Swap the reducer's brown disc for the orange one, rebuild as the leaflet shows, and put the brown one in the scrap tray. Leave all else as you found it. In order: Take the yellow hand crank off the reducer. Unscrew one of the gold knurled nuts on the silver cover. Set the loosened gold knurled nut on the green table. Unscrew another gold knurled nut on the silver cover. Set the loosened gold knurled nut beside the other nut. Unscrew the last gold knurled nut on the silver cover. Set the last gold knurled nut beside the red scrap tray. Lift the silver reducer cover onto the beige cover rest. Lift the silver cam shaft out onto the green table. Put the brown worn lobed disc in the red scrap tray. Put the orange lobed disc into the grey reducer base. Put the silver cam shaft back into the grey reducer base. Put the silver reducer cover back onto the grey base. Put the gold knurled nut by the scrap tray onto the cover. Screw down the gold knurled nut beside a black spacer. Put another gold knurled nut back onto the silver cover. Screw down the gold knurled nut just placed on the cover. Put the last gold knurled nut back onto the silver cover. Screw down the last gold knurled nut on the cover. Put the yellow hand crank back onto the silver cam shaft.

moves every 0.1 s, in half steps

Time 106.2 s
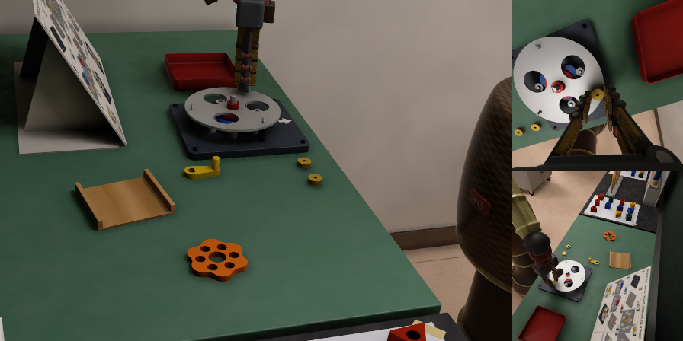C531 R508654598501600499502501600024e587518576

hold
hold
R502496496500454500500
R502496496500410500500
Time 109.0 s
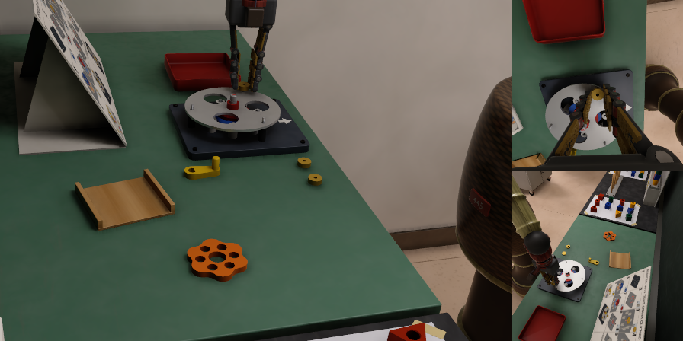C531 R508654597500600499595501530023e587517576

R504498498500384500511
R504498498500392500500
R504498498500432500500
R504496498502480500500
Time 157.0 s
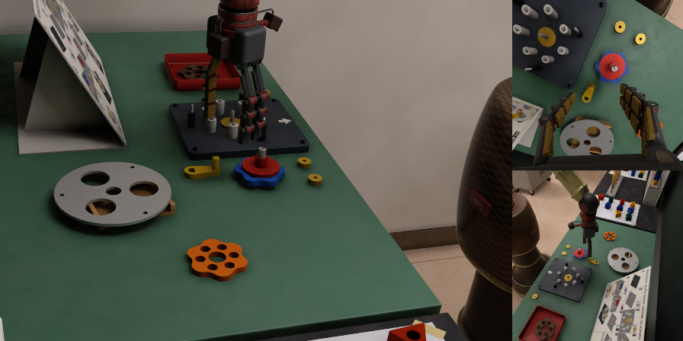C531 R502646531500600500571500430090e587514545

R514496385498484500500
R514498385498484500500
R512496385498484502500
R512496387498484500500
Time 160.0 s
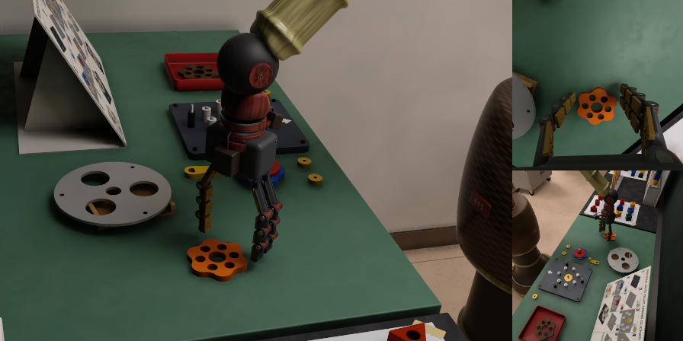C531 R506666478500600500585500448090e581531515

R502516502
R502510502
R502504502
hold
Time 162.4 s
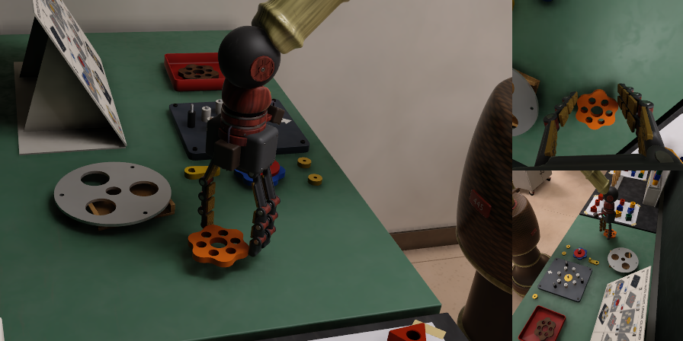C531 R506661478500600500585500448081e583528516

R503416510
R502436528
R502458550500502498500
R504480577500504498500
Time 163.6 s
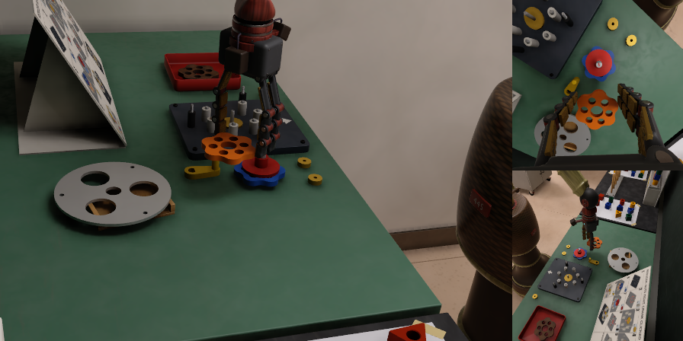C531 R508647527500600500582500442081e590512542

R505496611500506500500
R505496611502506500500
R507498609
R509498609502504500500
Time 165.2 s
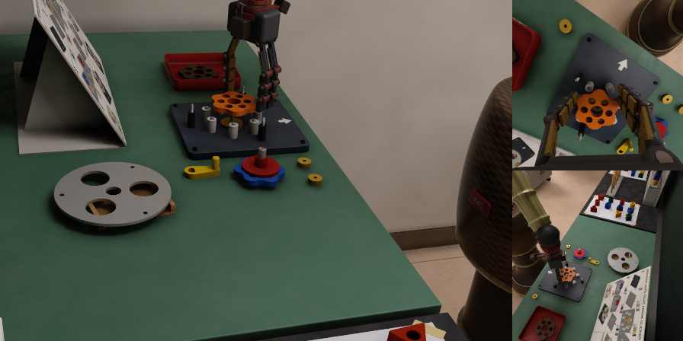C531 R510656585500600500577500436081e587516570

hold
hold
hold
R502496498
R502496496
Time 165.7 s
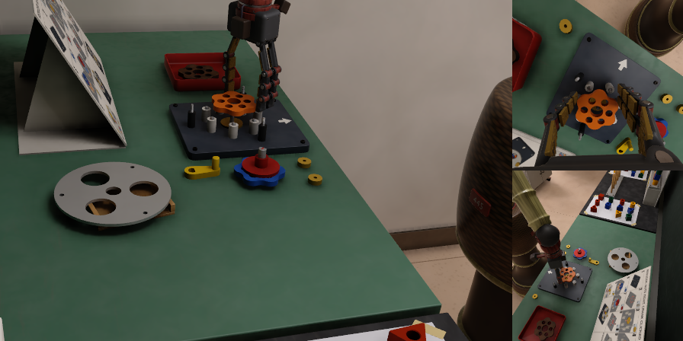C531 R510656585500600500577500436081e587516570

hold
hold
hold
R504498498
R504502498
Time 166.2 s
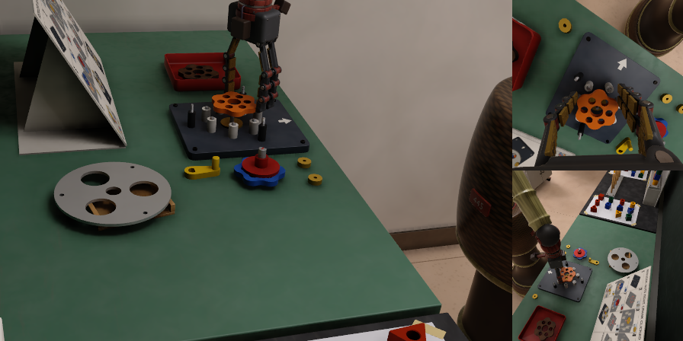C531 R510656585500600500577500436081e587517569

R502506498
R502506500
R502506500
R504506498
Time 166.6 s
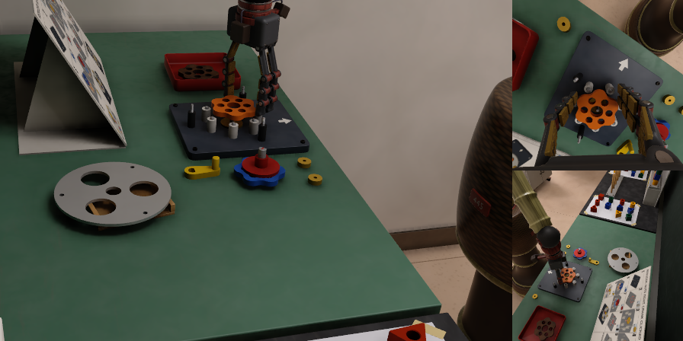C531 R510658585500600500577500436081e586518570

R504508498
R502508498
R502506498
R502506498
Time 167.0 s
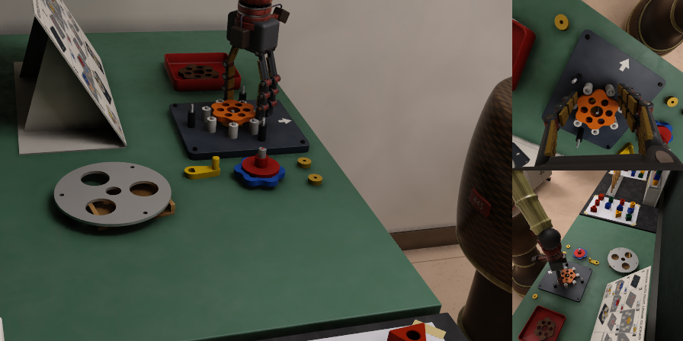C531 R510661585500600500577500436081e585519570

R504506500
R502508500
R502506498
R502508498
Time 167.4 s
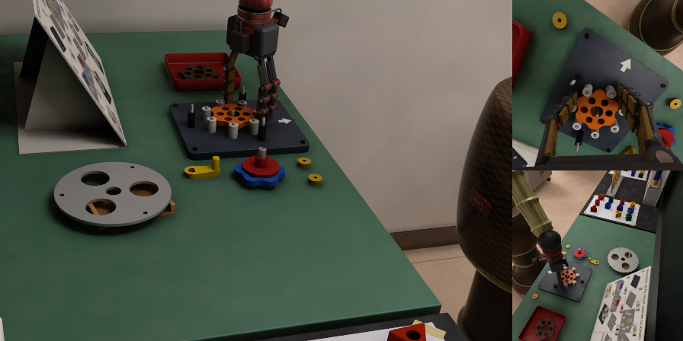C531 R510663585500600500577500436081e584520570

R502506498
R504506498
R502502500
hold
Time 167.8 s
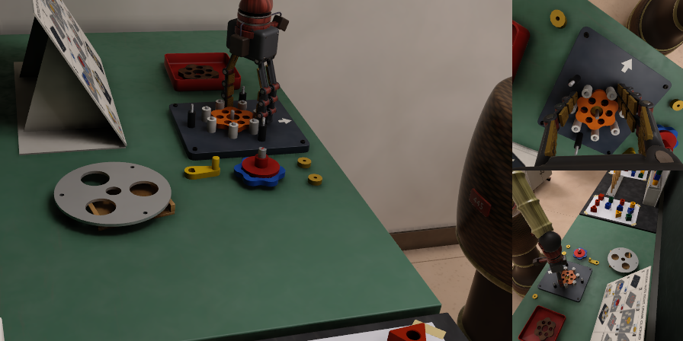C531 R510664585500600500577500436081e584521570

hold
hold
R502498498500502500514
R502496498500502500507
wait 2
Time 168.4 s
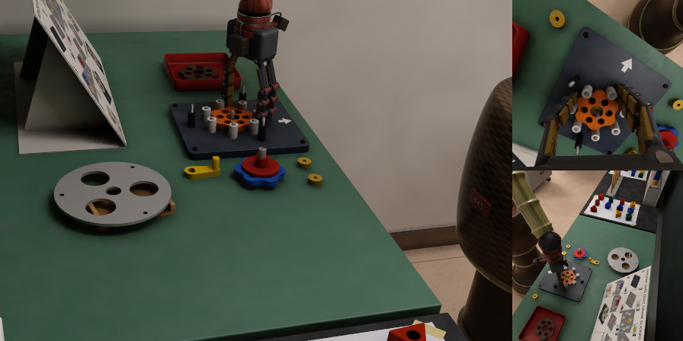C531 R510664585500600500576500435081e584521570

hold
hold
hold
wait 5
R504486498
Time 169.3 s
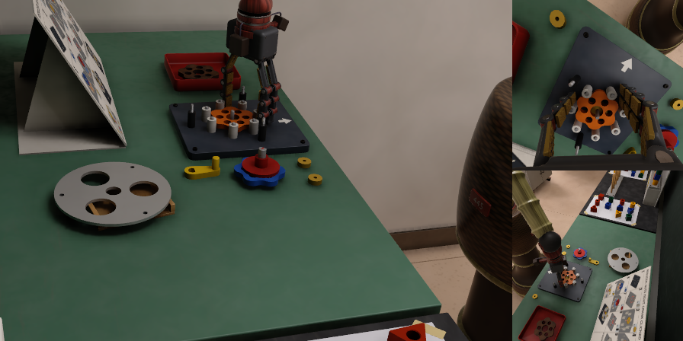C531 R510664585500600500576500435088e584521570

R504470498
R502446500
R502428498500500500460
R503420492500504500460
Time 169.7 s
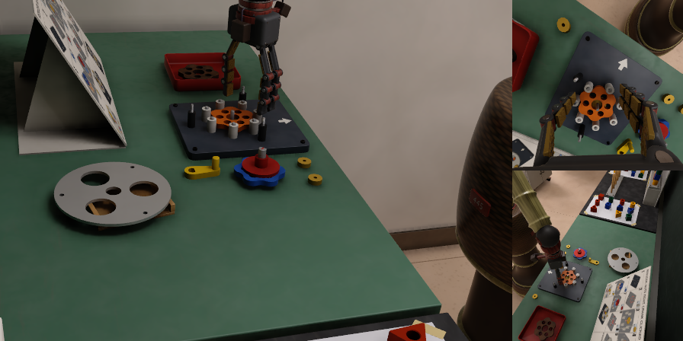C531 R510655585500600500576500435088e588516569

R504430482500512500460
R507452462500528500500
R509476441500546500460
R513492415500566498460
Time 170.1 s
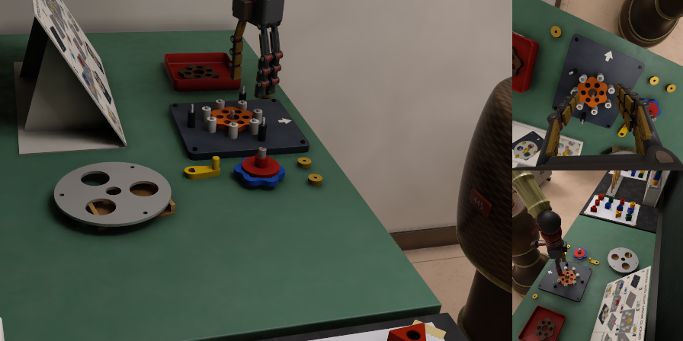C531 R511645577500600500562500422070e593510565

R515496397500580500460
R520496387498586500500
R520496387498588500500
R517494391498588500500
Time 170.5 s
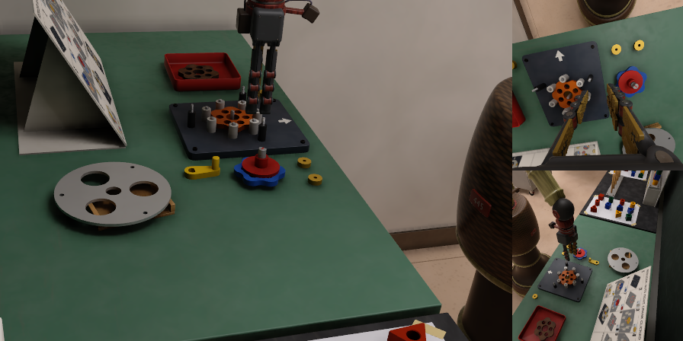C531 R514645555500600500507500400034e595508555

R517498395498582500500
R513498415498568502500
R509500437498550500500
R507506464498530500500
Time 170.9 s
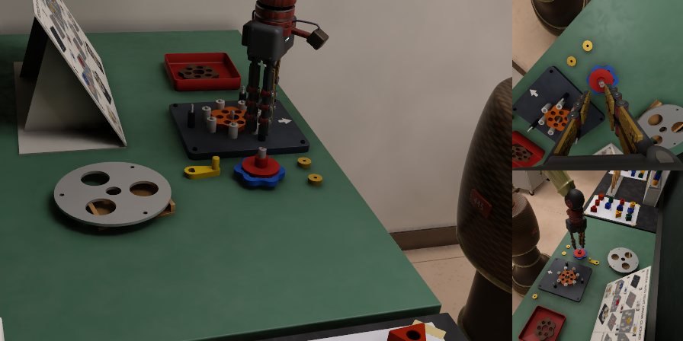C531 R516645537500600501458500409030e596507546

R503512484498514500500
R502510498
hold
hold
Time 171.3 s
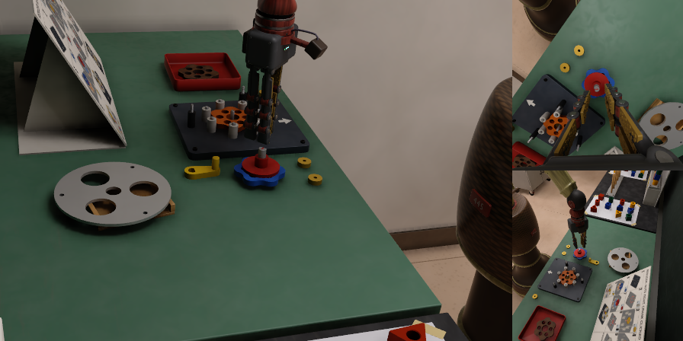C531 R517648535500600500453500412030e595508545

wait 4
R502498502
hold
hold
hold
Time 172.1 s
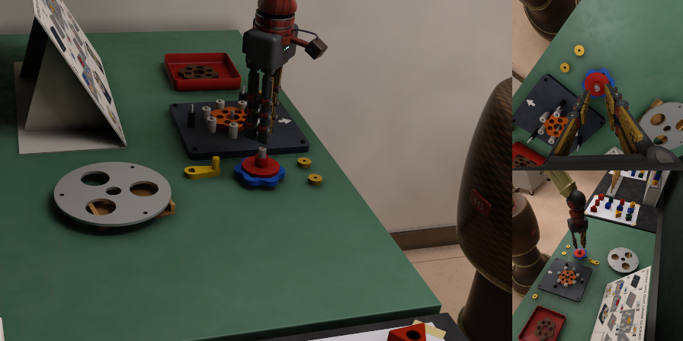C531 R517648535500600500453500412030e595508546

R504506500
R504520500
R504534500
R504538500
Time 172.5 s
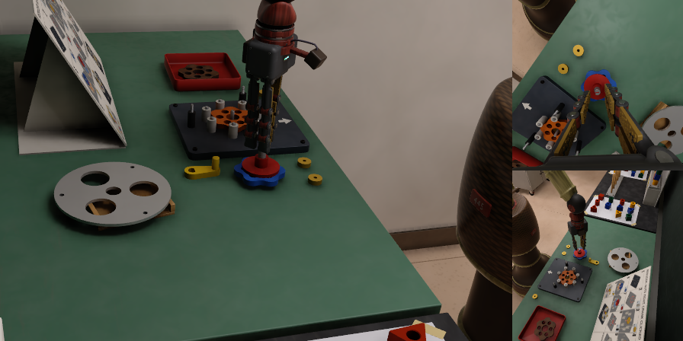C531 R517653535500600500453500412030e593510545

R504530500
R502518500
R502506502
hold
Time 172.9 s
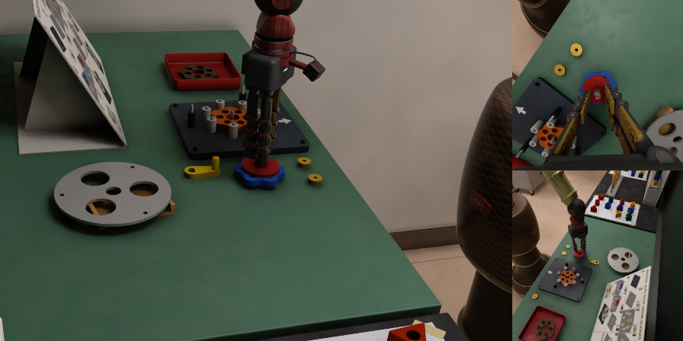C531 R517657535500600500453500412030e591513545

hold
R502496500500500500470
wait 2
R502498500
hold
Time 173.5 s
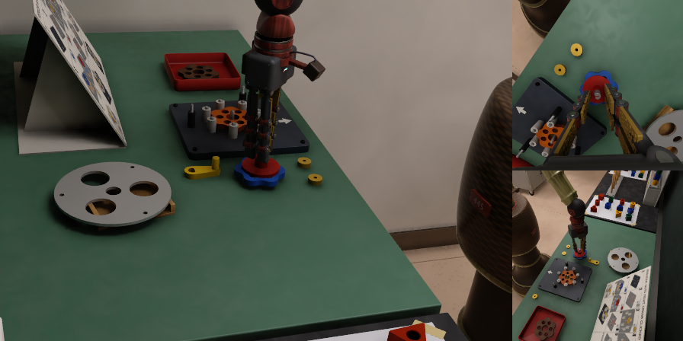C531 R517657535500600500453500412028e591513545

hold
hold
hold
hold
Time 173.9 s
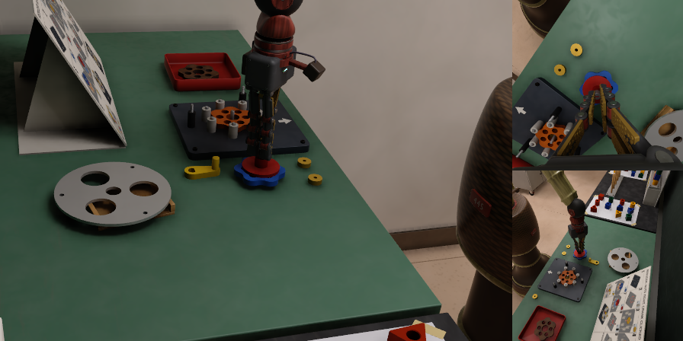C531 R517657535500600500453500412009e591513545

hold
hold
hold
hold
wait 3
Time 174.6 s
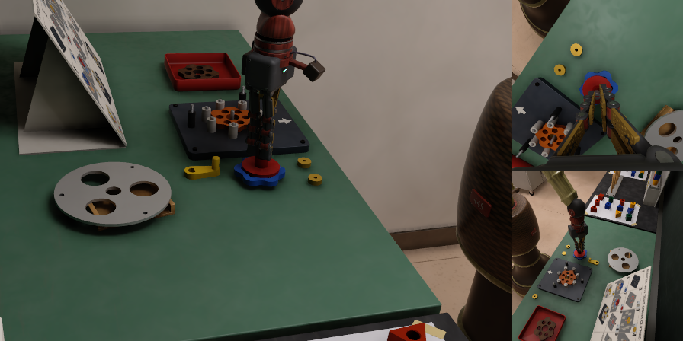C531 R517657535500600500453500412009e591513545

R502486500
R502472500
R502448500
R502430502
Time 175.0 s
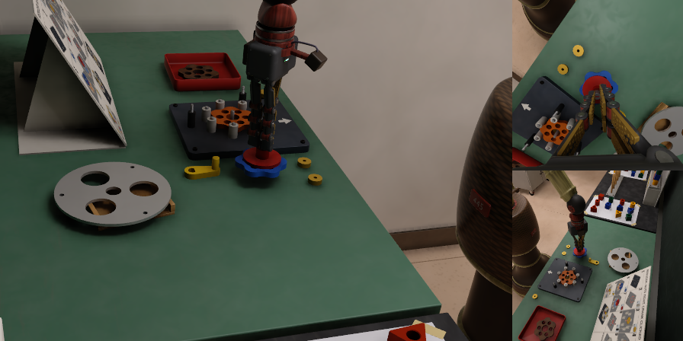C531 R517651535500600500453500412009e593510545

R499418506
R497422514
R491444531500498500500
R483468553
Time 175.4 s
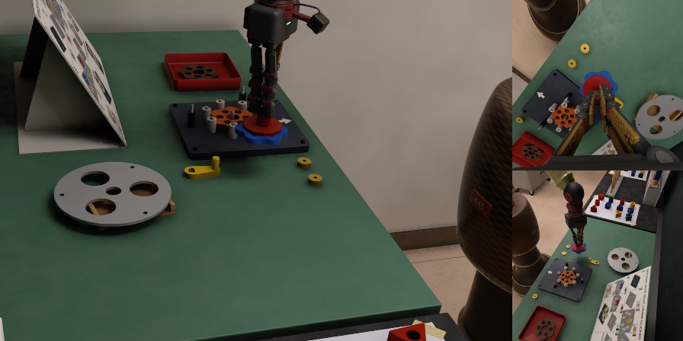C531 R516638539500600500454500411009e599504547

R475486578500496500500
R470492596502496500500
R469496604502494500500
R469496604
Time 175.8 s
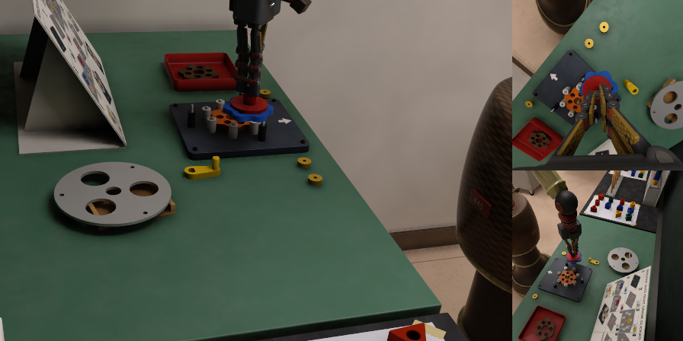C531 R509637559500600500457500410009e596506555

R470494598500496502500
R474496588502496500500
R480508569502496500500
R486520545
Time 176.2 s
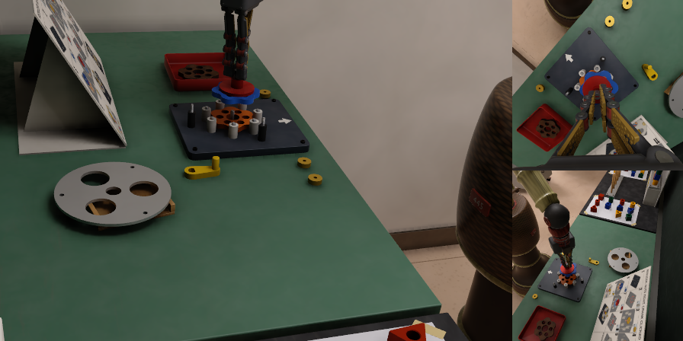C531 R503639576501600499459500409009e591510564

R494524522
R501520506
R504508498
hold
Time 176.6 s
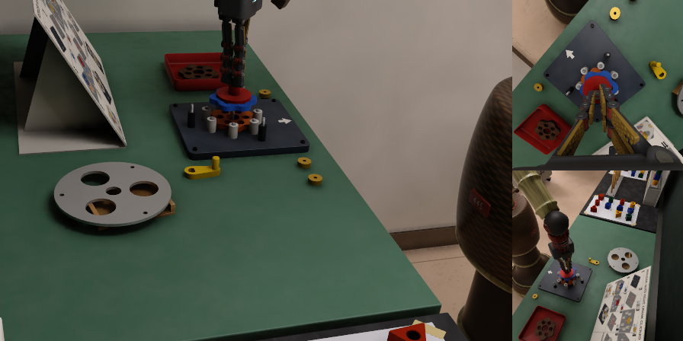C531 R503643578500600500459500409009e589513565

R502494498
hold
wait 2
R504494496
hold
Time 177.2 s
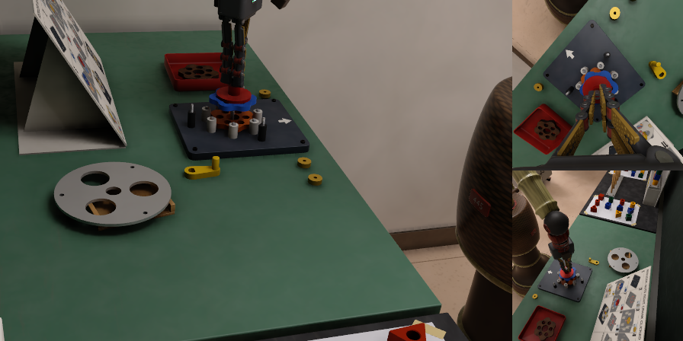C531 R503643578500600500459500409009e589513565

hold
R502494498
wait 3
R502496498
R504500498500498500500
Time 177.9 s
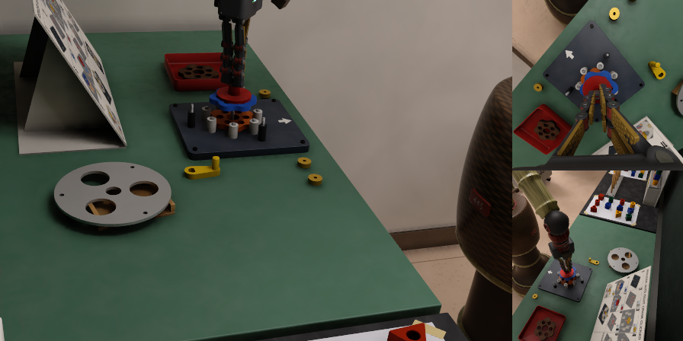C531 R503643577500600500459500409009e589513565

R504506498
R504508498
R502506498
R502506498
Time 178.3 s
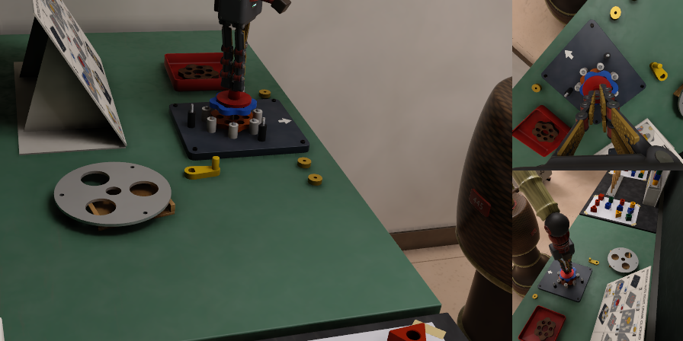C531 R503645577500600500460500408009e588514565

R502508500
R504508500
R504506498
R502506498
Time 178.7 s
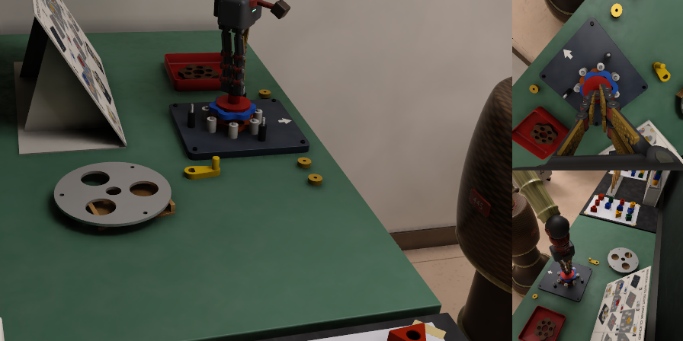C531 R503647578500600500460500408009e587515566

R502506498
R502508498
R504506498
R504506498
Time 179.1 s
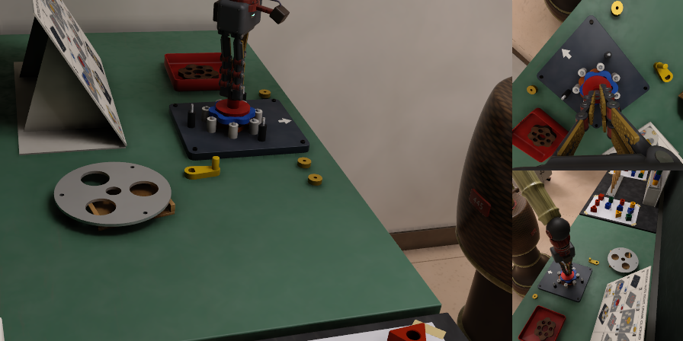C531 R503650577500600500460500408009e586516566

R504510498
R504512498
R504502498500500500500
hold
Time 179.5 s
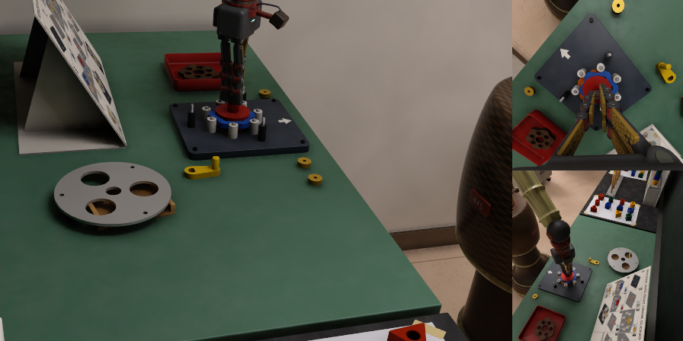C531 R503652577500600500460500408009e585517566

R504496498
hold
hold
R502496498500516500500
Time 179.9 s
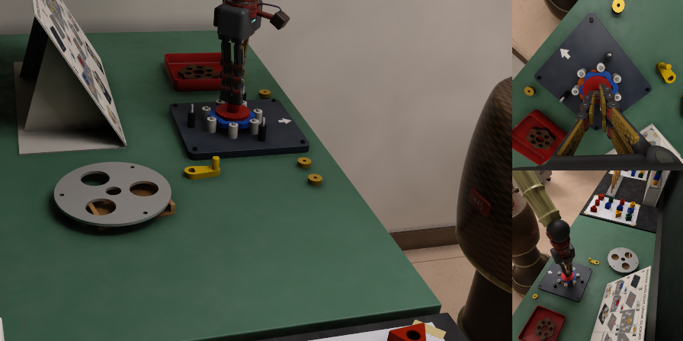C531 R503652577500600500459500409009e585517566

R502496498500534500500
R502496500500562500500
R502496500500584500500
R502496500500598500500
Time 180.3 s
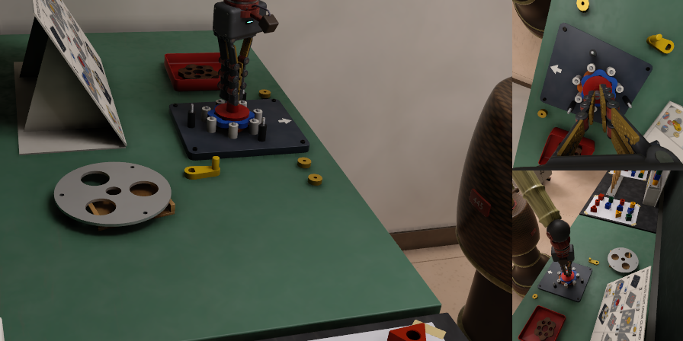C531 R503652578500600500421500439009e585517566

R502496498500602500500
R502496498500604502500
R504496498500600502500
R504496498500586500500
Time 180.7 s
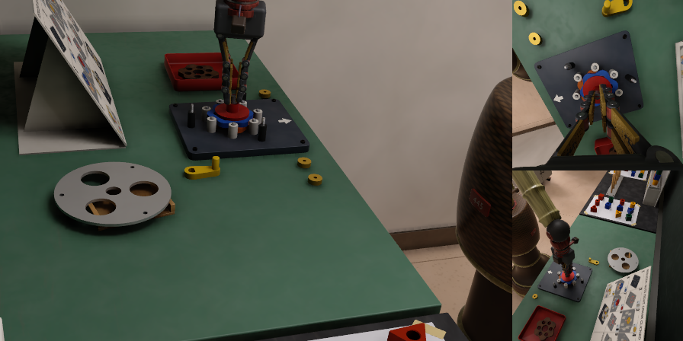C531 R503652578500600501400500506009e585517566

R502496498498564500500
R502496498498524500500
R502496498500484500500
R502494498500446500500
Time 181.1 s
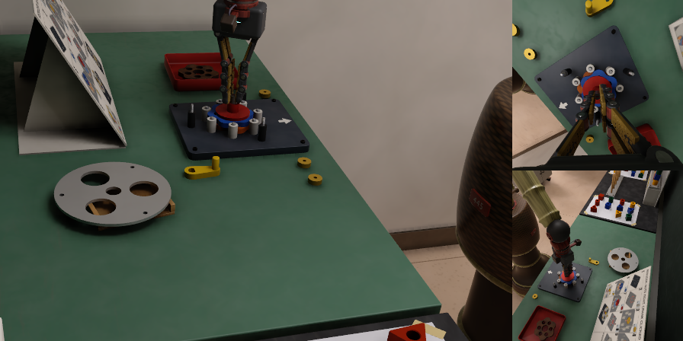C531 R503652578500600500401500515009e585517566

R502494498500426500500
R502496498500432500500
R502498498500452500521
R502496498500476500500
